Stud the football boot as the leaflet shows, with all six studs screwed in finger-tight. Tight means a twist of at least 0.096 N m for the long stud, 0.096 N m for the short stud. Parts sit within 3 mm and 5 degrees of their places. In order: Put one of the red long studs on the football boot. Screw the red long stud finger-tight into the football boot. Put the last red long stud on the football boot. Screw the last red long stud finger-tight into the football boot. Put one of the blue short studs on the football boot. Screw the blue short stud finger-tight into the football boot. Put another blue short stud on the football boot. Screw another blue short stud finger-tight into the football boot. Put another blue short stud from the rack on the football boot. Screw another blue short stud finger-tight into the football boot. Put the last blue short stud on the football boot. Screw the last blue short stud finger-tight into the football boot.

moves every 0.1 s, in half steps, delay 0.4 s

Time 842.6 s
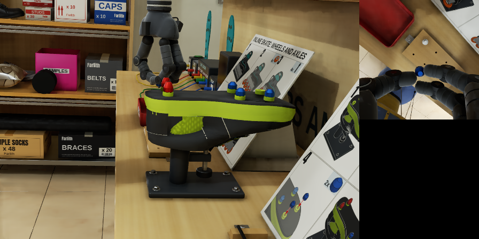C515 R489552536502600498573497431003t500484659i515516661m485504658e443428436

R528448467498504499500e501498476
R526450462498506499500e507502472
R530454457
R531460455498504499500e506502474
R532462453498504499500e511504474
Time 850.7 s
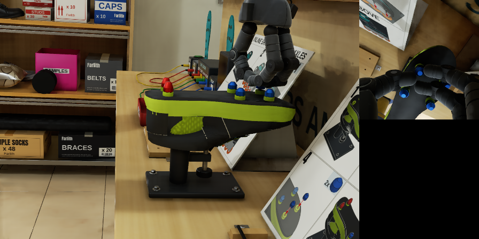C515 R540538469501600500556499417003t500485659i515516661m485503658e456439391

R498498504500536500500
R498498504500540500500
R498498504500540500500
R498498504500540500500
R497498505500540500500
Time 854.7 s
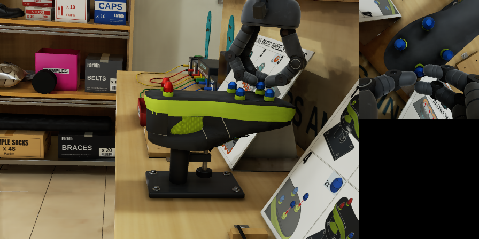C515 R542538471499600499416500554003t500484660i515516660m485503658e464444392

R498498499501528498500
R498498499500520500500
R497500501500514500500
hold
hold
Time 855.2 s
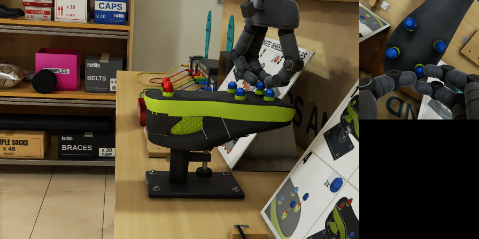C515 R543538471499600500440500580003t500484660i515516660m485503658e464444392

hold
R497498501
hold
hold
hold
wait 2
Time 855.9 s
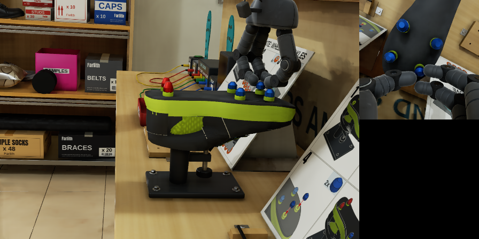C515 R543538471499600500449499586003t500484659i515516660m485503658e465445391

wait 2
Rt500504498i500495498
Rt500501499i500498499
Rt500499500i500501500m500501500
Rt500497500i500503500m500503500
Rt500496500i500504500m500504500
R499496502t500493500i500508500m500513501
Rt500495499i500504500m500514501
Rt500498499i500500499m500512501
Ri500498500
Rm500503501
hold
R497494501e496496507
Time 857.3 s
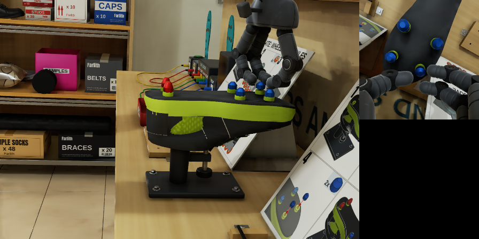C515 R543538471499600500449499586018t500478659i515523660m485514659e465445391

R497490501e490488511
R495486502e485484513
R495484502
R496480500
R496478498e491490509
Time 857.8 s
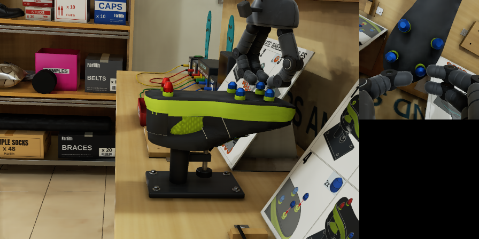C515 R543538470499600500449500586020t500478658i515521660m485520660e464445391

R495478497498502499500
R494476499
R495478497
R496482496
R495488497
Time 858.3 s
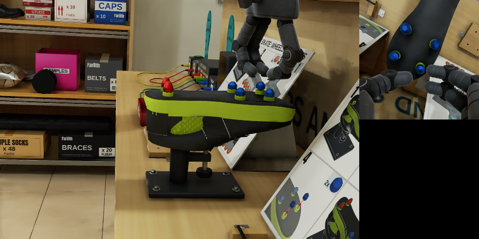C515 R542534470499600500449500586020t500478658i515521660m485520660e460441393

R496490500
hold
R496496503
hold
hold
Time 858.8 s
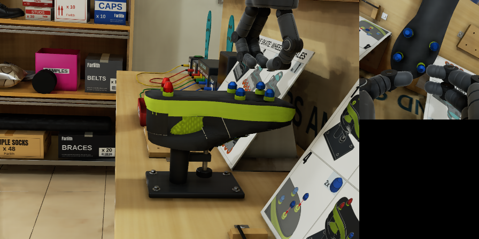C515 R541530469500600500449500586020t500478658i515521660m485520660e457439394

Rt500499501m500501501
Rt500490509i500509508m500510508
Rt500469520i500532519m500532519
Rt500447519i500552519m500552519
Rt500443509i500558509m500558509
Rt500463500
Rt500480496i500521496m500521496
Ri500507498m500507498
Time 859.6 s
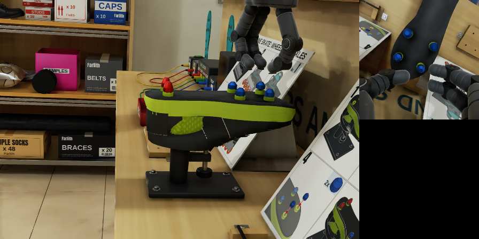C515 R541529469500600500449500586042t500467669i515531670m485531670e457438394

Rt500495498
R497498501501498498500t500504500i500495500m500495500
R498498504500494500500t500512500i500488500m500488500
R498496504500488500500t500512500i500489500m500489500
R498496504500478500500t500510499i500490499m500490499
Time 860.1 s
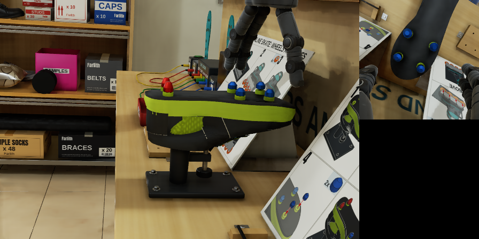C515 R541529469500600500449500586152t500410677i515590678m485590678e457438394

R497496501500468500500t500507499i500489499m500489499
R499496502500456500500t500506500i500489500m500489500
R500496504500444500500t500506500i500488500m500488500e486488515
R500498504500430500500t500507500i500487500m500487500e490492511
R498498504500420500500t500507500i500488500m500488500e500500504
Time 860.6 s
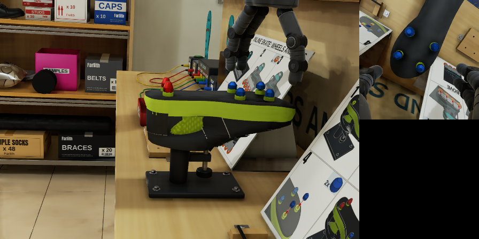C515 R541529469500600500441500581134t500421677i515577678m485577678e456438394

R498498504501416498500t500508500i500488500m500488500
R500498504501416498500t500508500i500488500m500488500e504502502
R497496505498416499500t500509500i500488500m500488500e504502504
R498498504498416499500t500509500i500488500m500488500e512508499
R498496504500416500500t500510500i500488500m500488500
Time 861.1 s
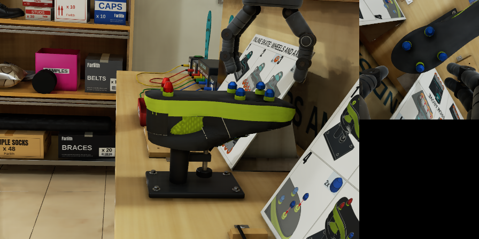C515 R542529470500600500407500537104t500432677i515559678m485559678e454436397

R498498504500416500500t500510500i500488500m500488500e508506497
R496496504500414500500t500511500i500488500m500488500
R496498503500414500500t500512500i500488500m500488500e507504499
R496496504500414500500t500512500i500488500m500488500e504502502
R496496503500416500500t500512500i500489500m500489500e508508497
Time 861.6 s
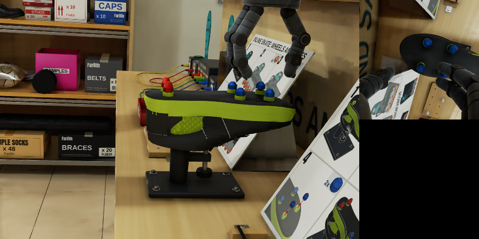C515 R542529470500600500408500462074t500445677i515541678m485541678e453435398

R495496502500416500500t500512500i500495500m500495500e503504499
R496498500500418500500t500513500i500496500m500496500e506506496
R496498503500424500500t500513500e508504497
R498500504500432500500t500502499i500496499m500496499
R496506503500446500500t500503498i500495498m500495498e514512494
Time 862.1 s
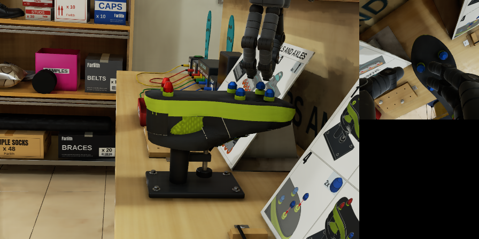C515 R542529471500600500462500408039t500462677i515524678m485524678e454435398

R496510503498458499500t500502500i500499500m500499500
R497514501500466500500t500506499i500498500m500498500e513512491
R495512502500470500500t500508498i500497499m500497499
R496512503500476500500t500501501i500502501m500502501
R498510504500482500500i500503501m500503501
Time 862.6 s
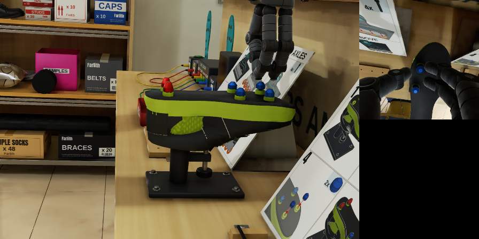C515 R541530471500600500526500403021t500474676i515518677m485518677e454436397

R497510501500488500500
R496510500
R497506501501498498500
hold
R497500501
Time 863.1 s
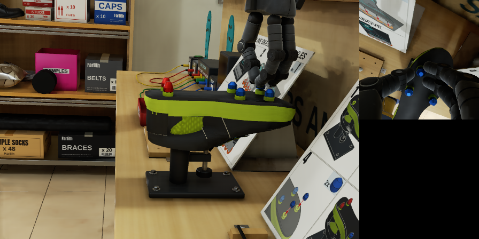C515 R541534471500600500550500413016t500480676i515518678m485518678e455437396

hold
hold
hold
Rt500506500i500495500m500495500
R497498501500502500500
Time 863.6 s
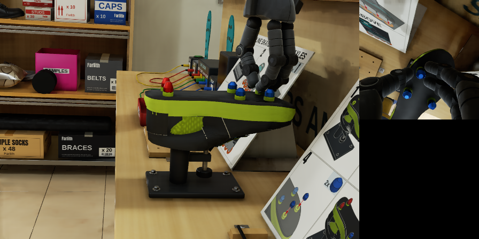C515 R541536471500600500552500415018t500479677i515519678m485519678e456438394

R497498501500512500500t500506500i500495500m500495500
R497498501500526500500t500506500i500495500m500495500
R499498502500544500500t500501500i500495500m500495500
R501498503500560500500t500502499i500499500m500499500
R502498501499578502500t500505498i500498499m500498499
R499498502499594502500t500509496i500497498m500496497
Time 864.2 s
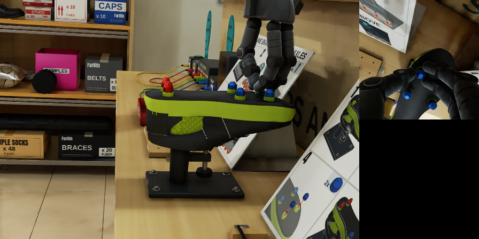C515 R541536471500600500549500413009t500483677i515515678m485515678e456438394

R499498502498600499500t500510496i500497498m500494497
R500498500498602499500i500496499e525522490
R498496499500602500500i500496499
R498496499500602500500
R498498499500602500500
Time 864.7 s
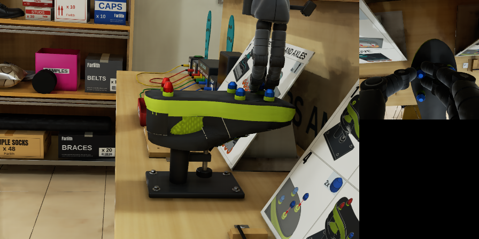C515 R542536471500600500490500400006t500485677i515512678m485513678e462443391

R496498498500600500500e521522495
R496496498500596500500
R496496500499592502500e500498504
R496496500499592502500e499494506
R493496501500596500500
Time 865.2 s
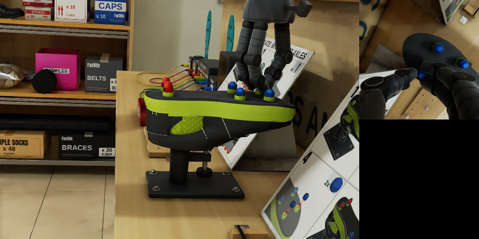C515 R542536470500600500414501448004t500485677i515512678m485512677e468449387

R494498499500596500500e500502500
R496498500500592500500e495496506
R494496504500590500500
R495498502500588500500e508506497
R495498502500588500500e497494505
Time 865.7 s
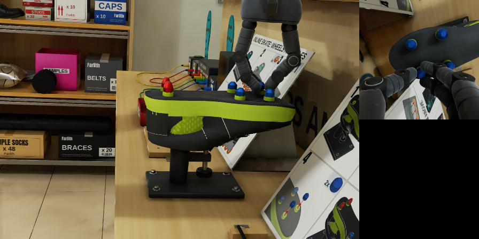C515 R542536469500600500405500532004t500485677i515511678m485512677e469451386

R494496504500594500500
R494496504500598500500e508508497
R494498504500594500500e498496504
R494496504500590500500e499498502
R496496504500588500500
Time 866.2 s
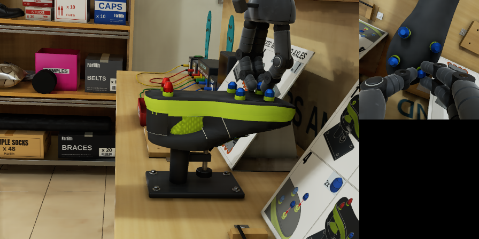C515 R541536469500600500460500592004t500486677i515512678m485512677e468450386

R496498504500588500500e502502501
R496498504500584500500e484482510
R496496504500576500500e471468519
R497496505500560500500e469470518
R498496504501544498500e474476516
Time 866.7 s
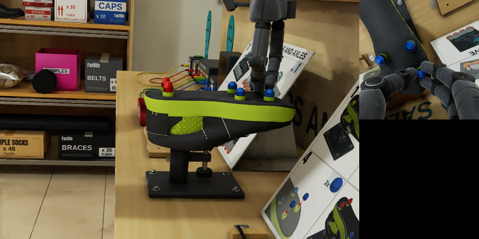C515 R541536469500600500543500590004t500486677i515512678m485512677e469450385

R498496504501526498500e485486508
R498496504501512498500
hold
R499496502i500496498m500497499
hold
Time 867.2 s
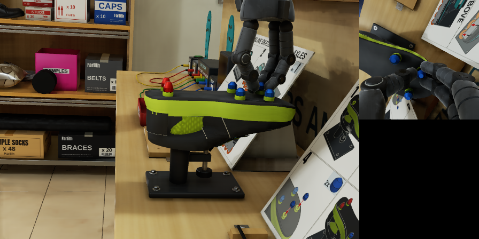C515 R540536470500600499587500549004t500486677i515512678m485512677e462443390

Rt500504499i500498499m500498500
Rt500501500i500500501m500499500
Rt500498500i500502500m500501500
Rt500497500i500503500m500503500
Rt500496500i500505500m500505500
Ri500504500
hold
Rt500499499i500502500
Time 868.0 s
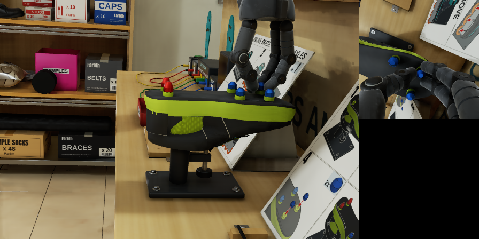C515 R540536470501600500590500544006t500484677i515512678m485513678e461442390

Rt500500499
hold
R499496502500492500500
R499496502500480500500
R497498501500464500500e494492508
R497498501500448500500
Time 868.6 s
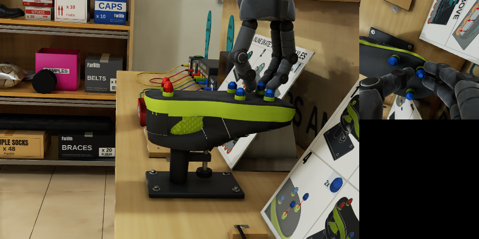C515 R540536470501600500590500544015t500480677i515518678m485517678e461442390

R497498501500430500500m500501500
R498498499500412500500e479482519
R500496500500402500500
R499496502500398500500
R502498501500398500500e474478525
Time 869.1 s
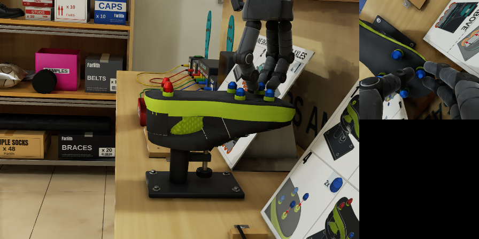C515 R540536470500600500572500570015t500480677i515518678m485517678e459441391

R502500501501396498500
R501496503501396498500
R499496502500398500500e473478531
R501496503498400499500
R498496504499400497500
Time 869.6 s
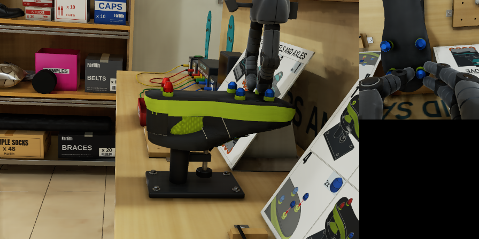C515 R541537469499600500490500599015t500480677i515518678m485518678e452435397

R499498502501402498500e494494508
R499498502500402500500e505502498
R500498504500404500500e509506500
R499498506500402500500e505504503
R497496505500402500500e504502502
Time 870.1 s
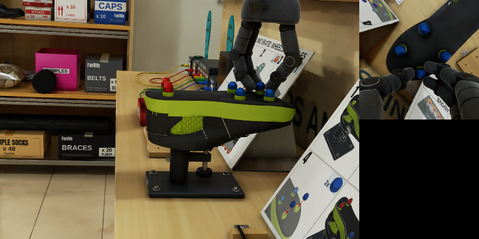C515 R542536469500600500414500551015t500480677i515518678m485518678e444429405

R496496503500402500500e504502500
R496496503500404500500e504502500
R496498504500404500500e504502500
R496498504500402500500e504502500
R496498504500402500500e503502499
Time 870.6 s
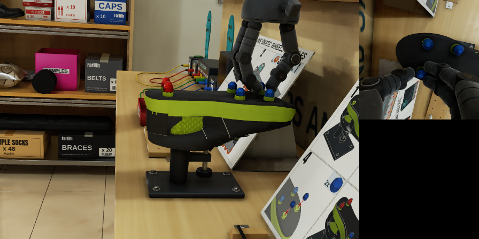C515 R542536470500600500407500465015t500480677i515518678m485518678e444429406

R496496503500402500500e503502499
R495496502500402500500e503502499
R495496502500404500500e504504497
R495498502500412500500e512508490
R496498503500424500500e523516480
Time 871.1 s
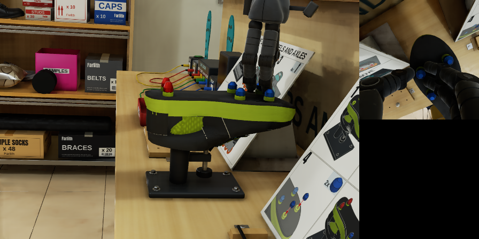C515 R542536471500600500469500405015t500480677i515518678m485518678e444428406

R497498501500444500500e526518479
R497498501500462500500e522516482
R497496501498478499500e519512489
hold
R499496502500498500500
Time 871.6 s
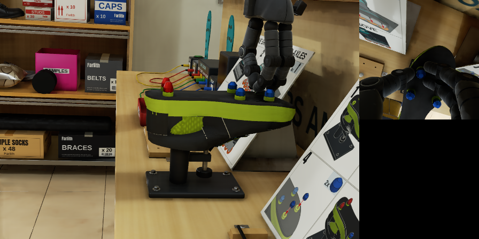C515 R541536471500600500545500411015t500480677i515518678m485518678e445429404

Re512508495
hold
hold
Rt500502500i500497500m500498500
R496498503t500505500i500495500m500495500
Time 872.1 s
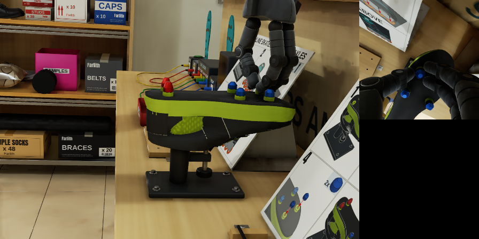C515 R541536471500600500557500418015t500480677i515518678m485518678e448432401

Ri500495500e513510493
Rt500505500i500494500m500495500
R499498502500502500500t500499500i500494500m500499500
R499498502500510500500i500494500m500501500
R499498502500522500500t500504499i500498499m500498499
R499498502500540500500t500508497i500498498m500495498
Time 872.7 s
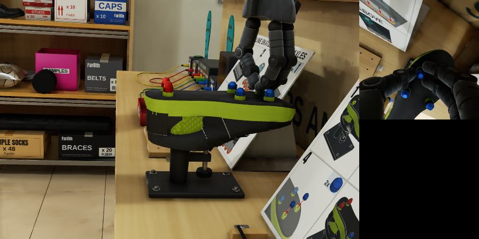C515 R541536471500600500557500418008t500484677i515514678m485515678e450433399

R498498504500558500500
R499498502500576500500t500507497i500497498m500495498
R500498500500590500500i500496498m500495498
R500498500500600500500t500507497m500495498
R500496500498602499500
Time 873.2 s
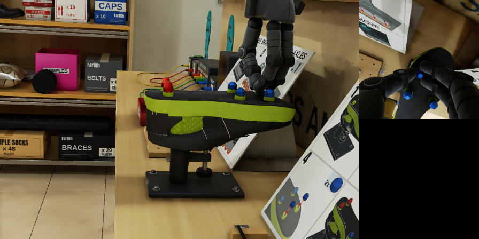C515 R541536471500600500543500410006t500484677i515510678m485514678e452434398

R499496502499602502500
R499496502499600502500e527524491
R498498499500600500500
R497496501498602499500
R497496501500602500500e525524490
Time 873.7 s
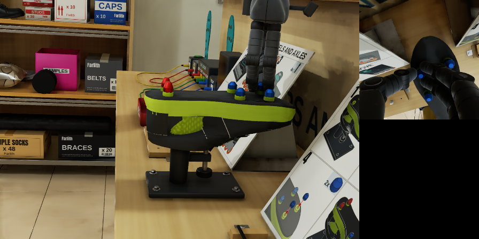C515 R542536470500600500463500407004t500485676i515510678m485513677e459441392

R496496500500600500500
R496496500500600500500
R496496500499602502500e524522492
R496496500499600502500
R495496502500598500500e511512496
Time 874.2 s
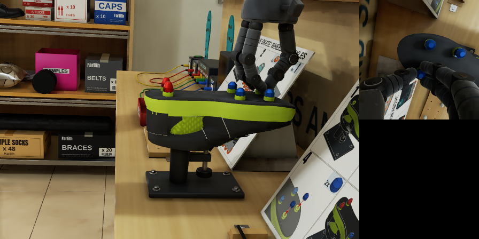C515 R542536470500600500403500474004t500485676i515511678m485513677e466447388

R495496502500596500500e503506499
R495496502500596500500e502502501
R495496502500596500500e504502500
R495496502500598500500e503504499
R495496502500598500500e503504499
